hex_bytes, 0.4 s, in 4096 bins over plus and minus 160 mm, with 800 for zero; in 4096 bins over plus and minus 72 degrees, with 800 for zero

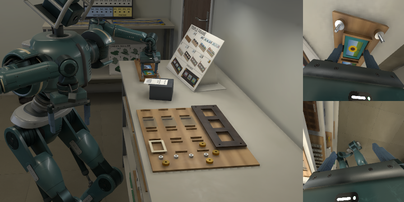R -258 573 1127, 0 100 0, -84 0 -55, 110. L 3 679 2025, -4 96 28, -99 0 -13, 64. Base. Camera 1513, 1 39 92, 100 -3 0

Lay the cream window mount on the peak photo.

8008008008008008000007BD8076EE8008008006AE800800800
